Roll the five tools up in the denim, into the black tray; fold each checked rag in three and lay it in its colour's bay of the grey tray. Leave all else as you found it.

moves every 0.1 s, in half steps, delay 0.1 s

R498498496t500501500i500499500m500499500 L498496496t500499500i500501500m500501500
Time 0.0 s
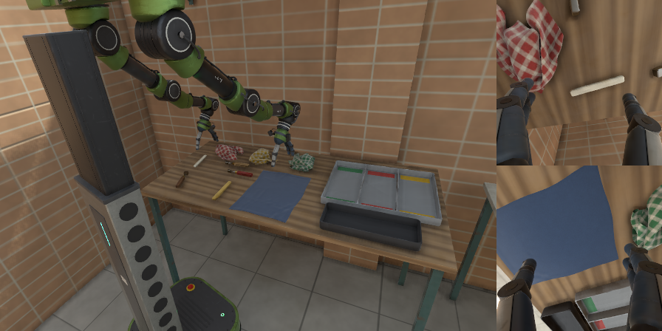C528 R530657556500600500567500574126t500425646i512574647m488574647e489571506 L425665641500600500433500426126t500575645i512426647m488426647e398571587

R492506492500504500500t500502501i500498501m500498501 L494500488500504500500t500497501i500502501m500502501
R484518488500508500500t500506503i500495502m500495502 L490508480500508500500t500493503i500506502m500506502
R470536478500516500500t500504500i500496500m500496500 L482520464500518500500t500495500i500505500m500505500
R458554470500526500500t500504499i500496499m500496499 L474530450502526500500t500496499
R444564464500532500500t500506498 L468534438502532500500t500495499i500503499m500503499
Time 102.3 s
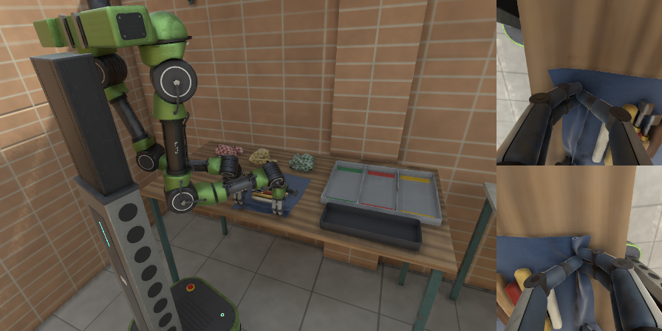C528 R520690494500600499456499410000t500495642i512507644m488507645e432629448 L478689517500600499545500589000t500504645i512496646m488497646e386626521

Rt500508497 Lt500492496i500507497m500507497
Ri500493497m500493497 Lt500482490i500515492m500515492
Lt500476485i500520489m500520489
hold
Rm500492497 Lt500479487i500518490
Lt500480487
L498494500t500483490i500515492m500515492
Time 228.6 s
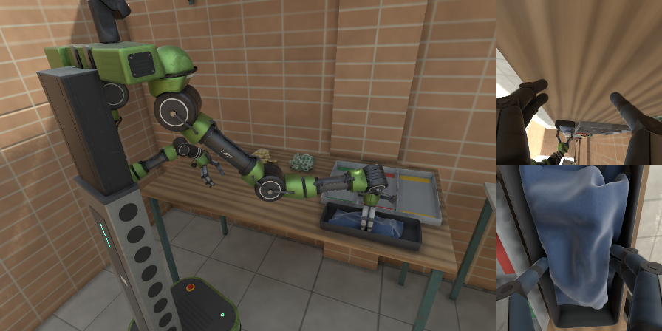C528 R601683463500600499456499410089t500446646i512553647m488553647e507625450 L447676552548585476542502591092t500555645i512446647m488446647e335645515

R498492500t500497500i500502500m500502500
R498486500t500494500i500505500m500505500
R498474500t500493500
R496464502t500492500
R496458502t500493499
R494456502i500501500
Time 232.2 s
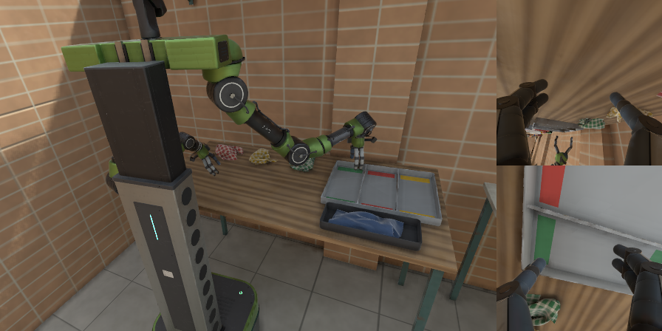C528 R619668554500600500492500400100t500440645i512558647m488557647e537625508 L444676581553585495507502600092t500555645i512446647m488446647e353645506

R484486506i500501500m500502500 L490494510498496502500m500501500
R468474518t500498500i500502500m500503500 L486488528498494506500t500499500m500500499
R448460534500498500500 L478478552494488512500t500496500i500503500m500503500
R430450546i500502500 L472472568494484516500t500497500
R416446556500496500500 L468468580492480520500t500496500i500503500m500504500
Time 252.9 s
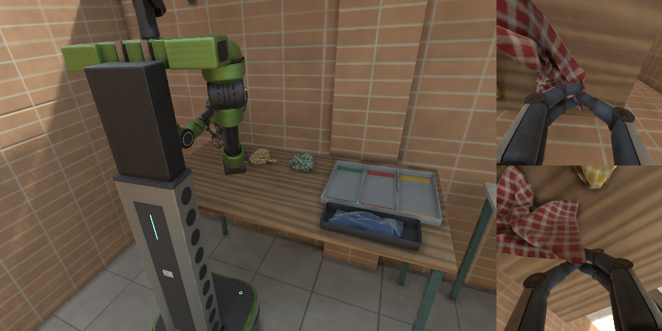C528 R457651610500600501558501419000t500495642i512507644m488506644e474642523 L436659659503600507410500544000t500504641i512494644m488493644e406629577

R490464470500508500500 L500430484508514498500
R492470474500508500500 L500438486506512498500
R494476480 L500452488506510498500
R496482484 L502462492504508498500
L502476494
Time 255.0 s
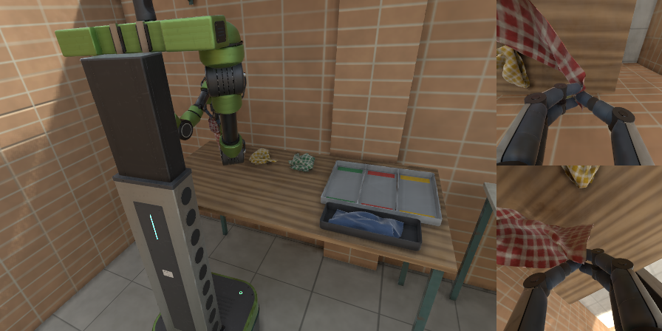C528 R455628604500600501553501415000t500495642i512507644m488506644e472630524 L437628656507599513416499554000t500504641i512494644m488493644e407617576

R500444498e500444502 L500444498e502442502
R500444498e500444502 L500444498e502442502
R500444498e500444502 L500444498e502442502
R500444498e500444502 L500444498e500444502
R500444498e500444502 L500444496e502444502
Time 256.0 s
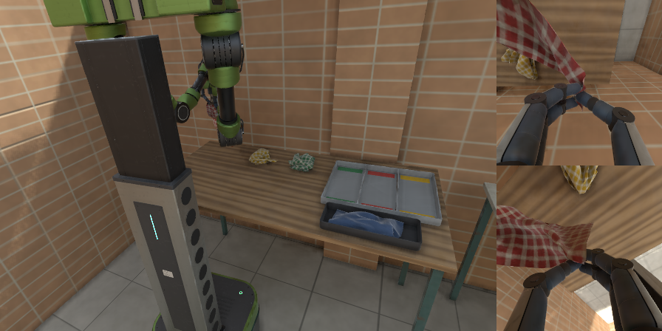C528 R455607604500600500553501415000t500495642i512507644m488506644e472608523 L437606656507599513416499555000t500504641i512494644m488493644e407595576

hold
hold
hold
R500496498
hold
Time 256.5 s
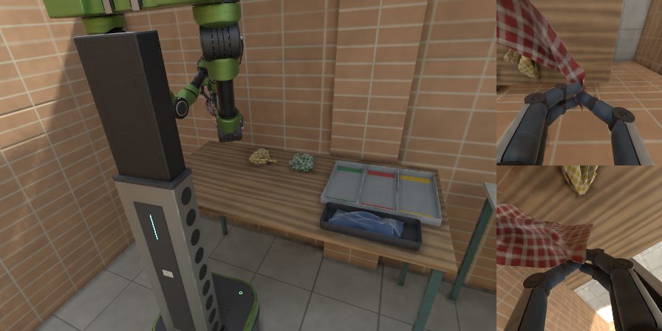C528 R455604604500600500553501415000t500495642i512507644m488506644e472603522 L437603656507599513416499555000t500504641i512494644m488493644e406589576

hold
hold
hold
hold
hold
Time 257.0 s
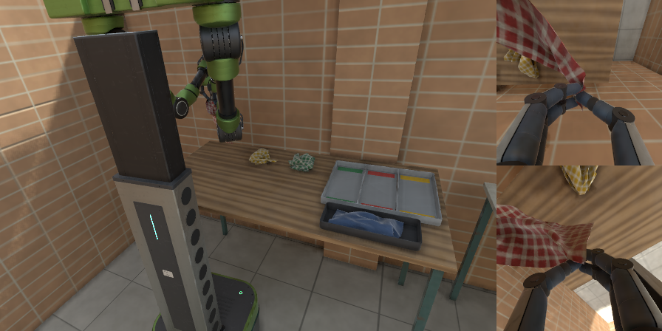C528 R455603604500600501553501415000t500495642i512507644m488506644e472603523 L437603656507599513416499555000t500504641i512494644m488493644e406589576

hold
hold
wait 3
R504498500 L504498504
R508498502 L508498510
R516498508 L516496522502500500500
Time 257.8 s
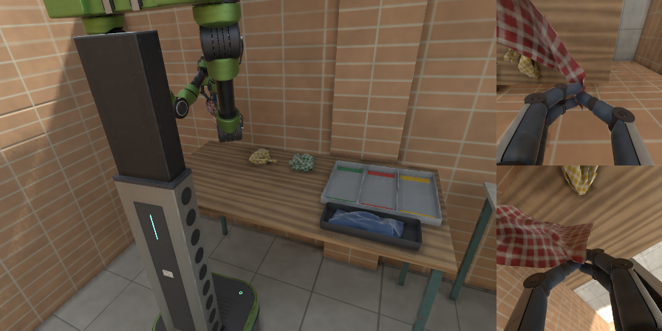C528 R456603604500600501553501415000t500495642i512507644m488506644e473602523 L437603657507599513416499555000t500504641i512494644m488493644e407589576

R522498512500502500500 L522496530
R526498514 L526496536504500500500
R528496516500504498500 L528498538504498498500
R528496516 L528498538
R526498514500504498500 L526498538
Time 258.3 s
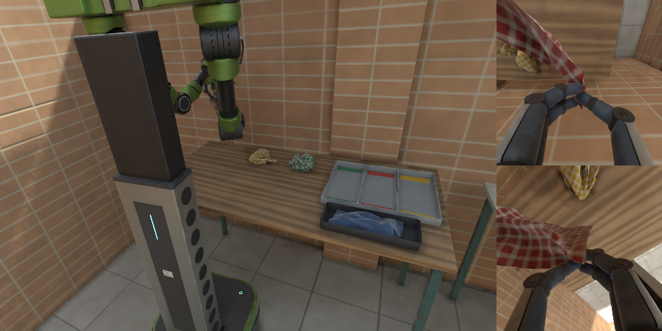C528 R460603607500600500552500414000t500495642i512507644m488506644e474602524 L441603663507599514416498554000t500504641i512494644m488493644e409585580

R524498512 L524498534
R520498510 L520498530502500498500
R518496508500502500500 L516498522
R514498506 L512498516
L508498510502500500500
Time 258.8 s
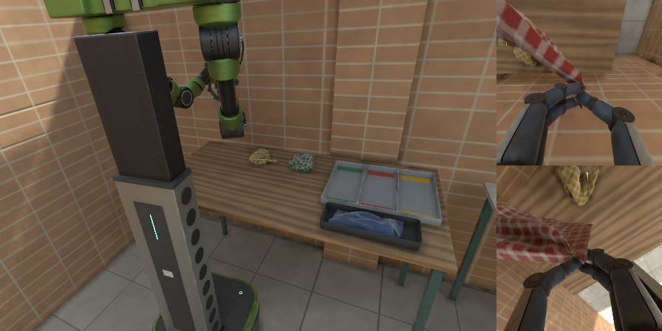C528 R464603610500600500550500414000t500495642i512507644m488506644e475601527 L446603670508599515416499554000t500504641i512494644m488493644e412580584

Rt500516491
R500498498
hold
hold
hold
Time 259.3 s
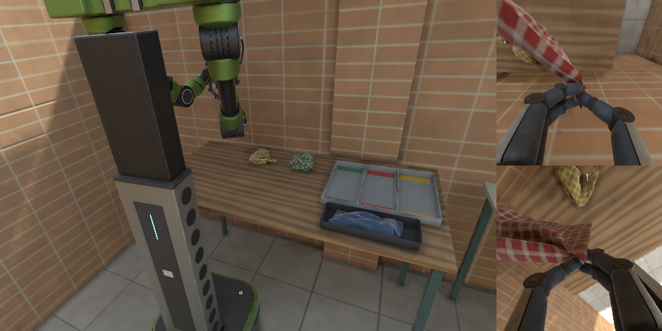C528 R465603610500600500550500413000t500495642i512506644m488506644e476601527 L447603671508598516416498554000t500504641i512494644m488493644e413578585

hold
hold
hold
hold
hold
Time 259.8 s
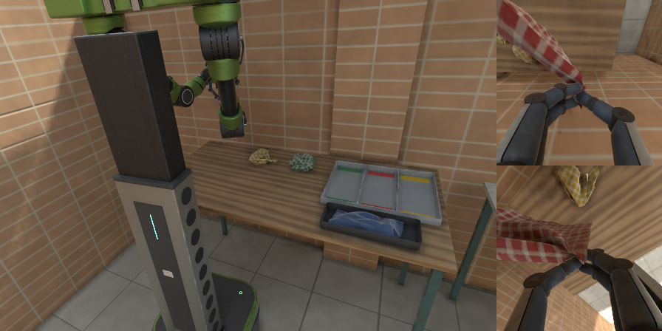C528 R465603610500600500550500413000t500495642i512506644m488506644e476601527 L447603671508598516416498554000t500504641i512494644m488493644e413578585

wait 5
B500499499
B502494494
B504486486
B506476476
B508467467
B510459458
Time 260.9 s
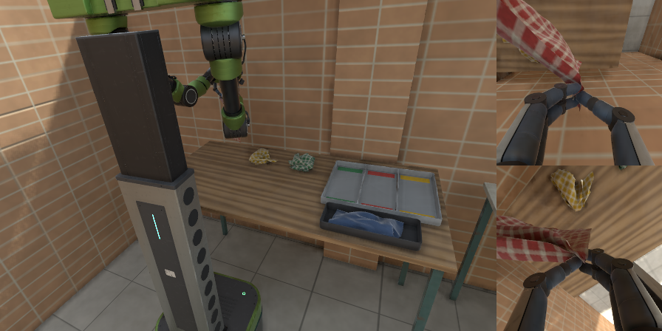C528 R474603608501600500547500412000t500495642i512506644m488506644e483601524 L458603670509598515418499557000t500504641i512494644m488493644e422578585

B511452451
B512445444
B513440439
B513437435
B513434432
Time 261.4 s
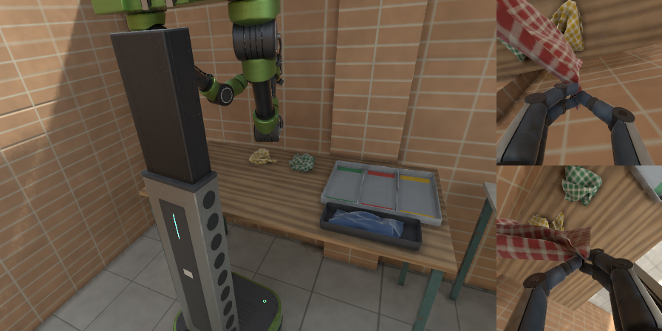C528 R523603590500600500529500404000t500495642i512506644m488506644e515601506 L519603654511599513430498571000t500504641i512494644m488493644e467578577

B514432430
B514431430
B514432431
Ri500486493 B514435434
B513439437
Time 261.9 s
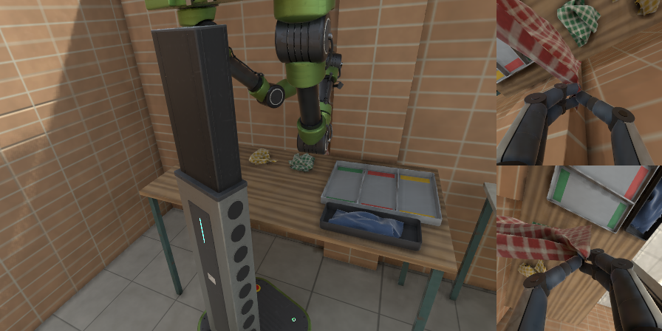C528 R581603552500600500504500400000t500495642i512506644m488506644e552601473 L593603614514599510450498587000t500504641i512494644m488493644e523579553

B512443442
B511449449
B510457456
B508465463
B507473472
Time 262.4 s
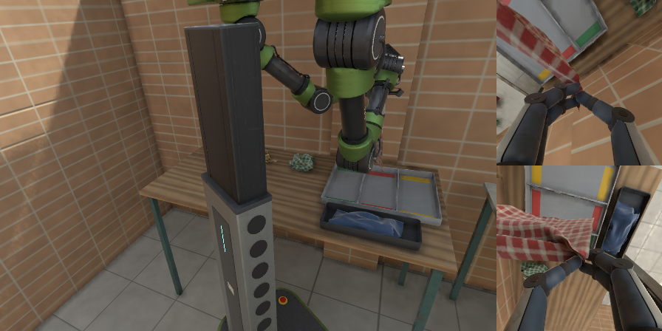C528 R620603510500600500484500401000t500495642i512506644m488506644e575601440 L644603569515599508469498595000t500504641i512494644m488493644e563579525

B505482481
B502491491
hold
hold
hold
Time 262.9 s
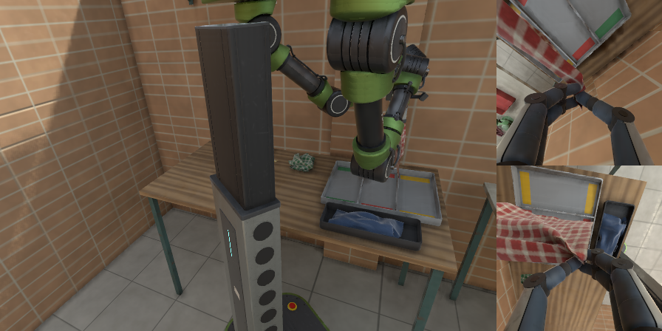C528 R629603497500600500478500402000t500495642i512506644m488506644e580601430 L657603554516599506474498597000t500504641i512494644m488493644e573579515

hold
hold
hold
hold
hold
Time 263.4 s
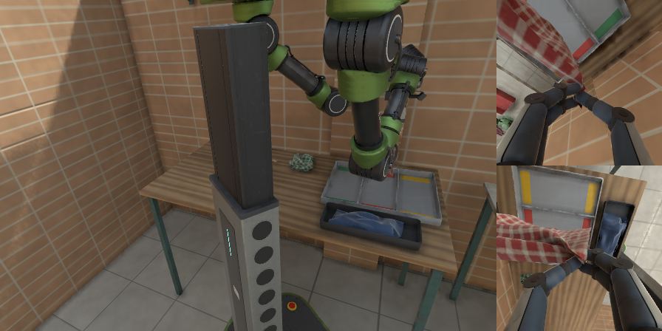C528 R629603497500600500478500402000t500495642i512506644m488506644e580601430 L657603555516599506474498597000t500504641i512494644m488493644e573578515

hold
hold
hold
hold
hold
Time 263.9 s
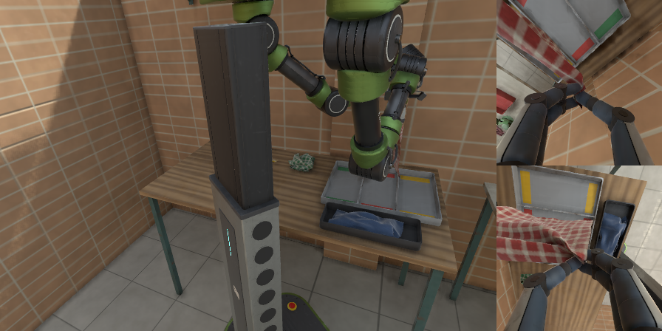C528 R629603498500600500478500402000t500495642i512506644m488506644e580601430 L657603555516598506474498597000t500504641i512494644m488493644e573579515

hold
hold
hold
hold
hold
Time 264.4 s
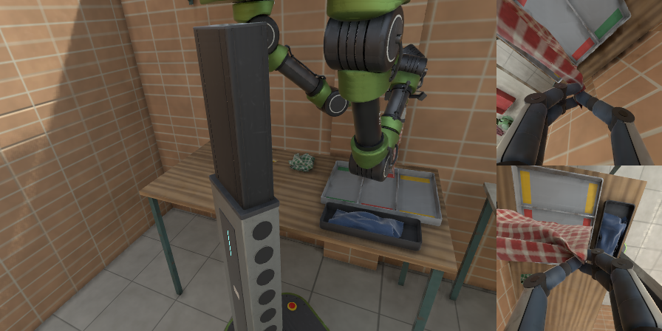C528 R629603498500600500478500402000t500495642i512506644m488506644e580601430 L657603555516598506474498597000t500504641i512494644m488493644e573578515

hold
hold
hold
hold
hold
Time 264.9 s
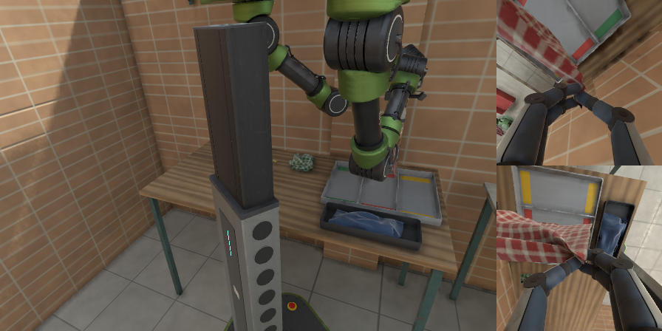C528 R629603498500600500478500402000t500495642i512506644m488506644e580601430 L657603555516598506474498597000t500504641i512494644m488493644e573578515

hold
hold
R498502498 L498500498
R498510498e502510502 L498510498e504508502
R498526498e502526502 L498526498e504524502
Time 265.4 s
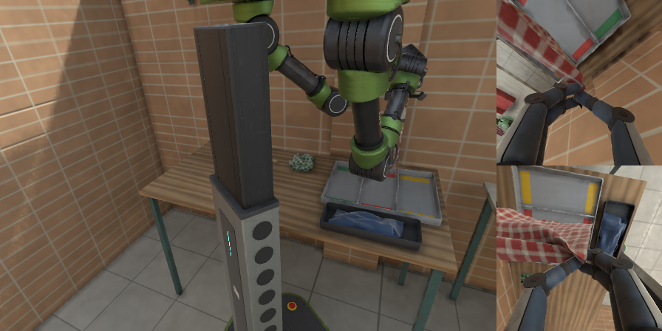C528 R629603498500600500478500402000t500495642i512506644m488506644e580601430 L657603555516598506474498597000t500504641i512494644m488493644e573578515

R498544498e502544500 L498544498e502542502
R498560498e500554498 L498560500e500552502
R498564500e500558498 L498564500e500556502
R498564500e500558498 L498564500e500556502
R498558500e502556500 L498558498e502554502
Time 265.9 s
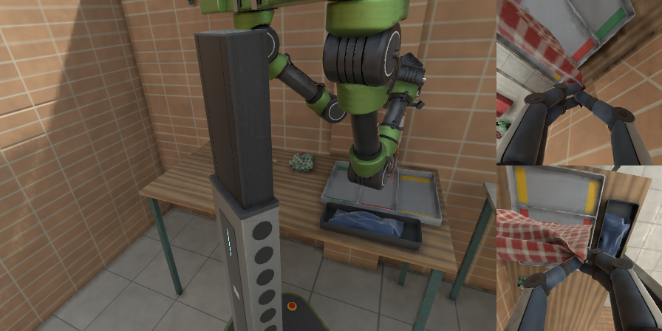C528 R629612498500600500478500402000t500495642i512506644m488506644e580609429 L657612555516599506474498597000t500504641i512494644m488493644e573586515

R498554498e502556500 L498554498e502554502
R498554498e502556502 L498554498e502554502
R498554498e502556502 L498554498e504554502
R498556498e502556502 L498554500e504554502
R498556498e502556502 L498554500e504554502
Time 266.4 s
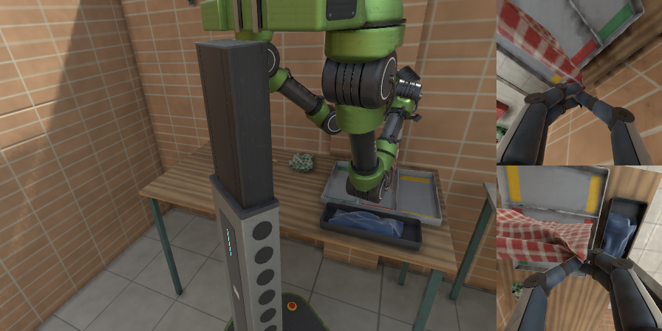C528 R629624498500600500478500402000t500495642i512506644m488506644e579620429 L657624555516598506474498597000t500504641i512494644m488493644e573598514

R498550498e504554504 L498548500e504552502
R498536498e508546506 L498536498e506544502
hold
hold
hold
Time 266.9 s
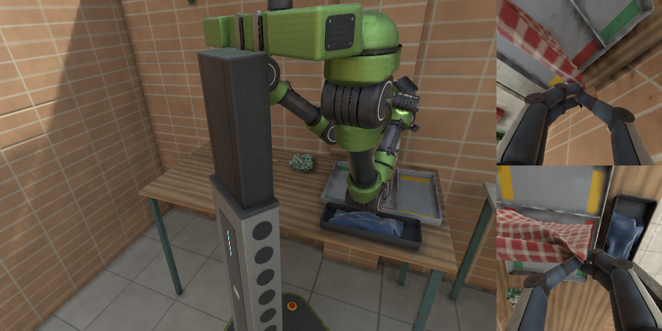C528 R629633498500600500478500402000t500495642i512506644m488506644e580630430 L657633555516598506474498597000t500504641i512494644m488493644e573608515

hold
hold
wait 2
R498506498 L498500500500500502500
R496514498 L496502500498500504500
R496526496 L496506500498500506500
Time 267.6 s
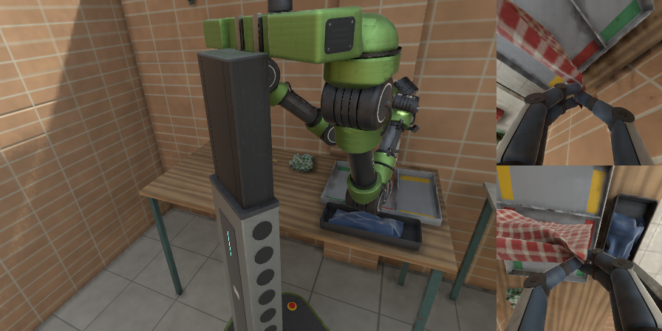C528 R629633498500600500478500402000t500495642i512506644m488506644e580630430 L657633555516599506474498597000t500504641i512494644m488493644e573608515

R494534496 L496510500496500508500
R494540496 L496514500496500510500
R492544496500502500500 L494516500494500512500
R488544498 L490520502494500512500
R484542500 L486524504496500512500
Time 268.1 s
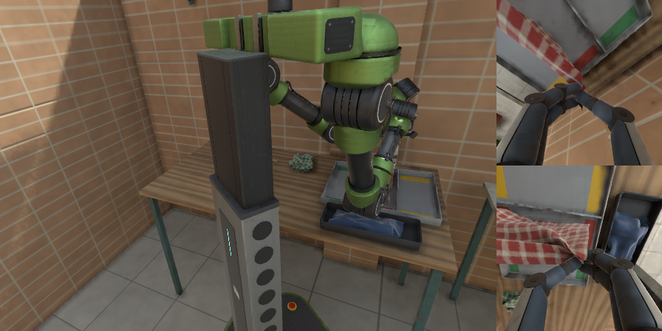C528 R628640497500600500478500402000t500495642i512506644m488506644e577632426 L656635555510599504474499597000t500504641i512494644m488493644e575606515

R478540504 L480528508496500508500
R474536508 L476530510498500506500
R472534510 L472530512
R470534512 L470530512
R468534512 L468532514500500502500
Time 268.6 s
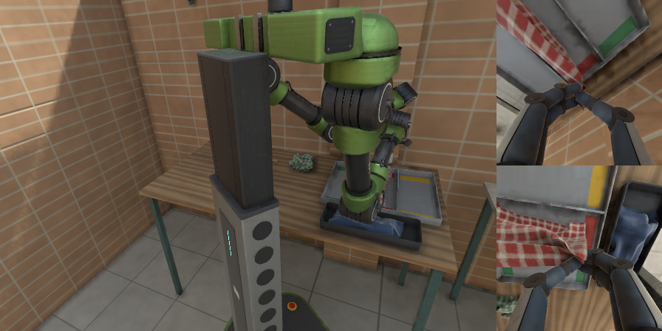C528 R624648499500600500477500403000t500495642i512506644m488506644e572635423 L652642556504600501474500597000t500504641i512493644m488493644e573608517

R470534512 L470530514
R468532512 L470532514498500504500
R470532512 L470530514
R468530512 L470530514
R468532512 L468530514500500502500
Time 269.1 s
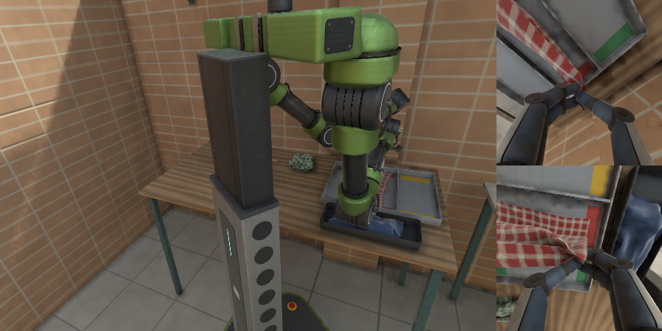C528 R619654501500600500477500403000t500495642i512506644m488506644e569636421 L647647559502600500474500597000t500504641i512493644m488493644e569612517

R468532512 L470530512
R470530512 L470530512500502502500
R472528510 L472526510
R476524508 L476522510500500502500
R480520506 L480518508500500502500
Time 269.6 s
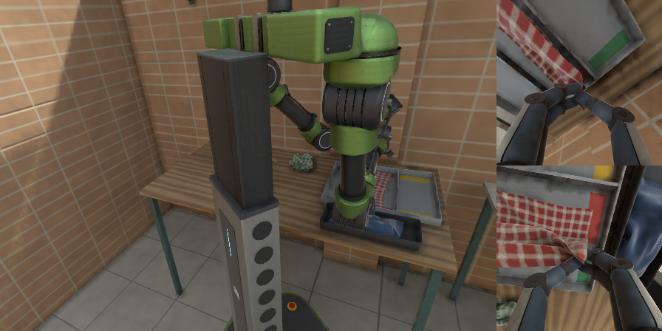C528 R613660504500600500477500403000t500495642i512506644m488506644e566637419 L641654562501600500475500597000t500504641i512493644m488493644e565616518

R484514504 L486514506
R490508502
hold
hold
hold
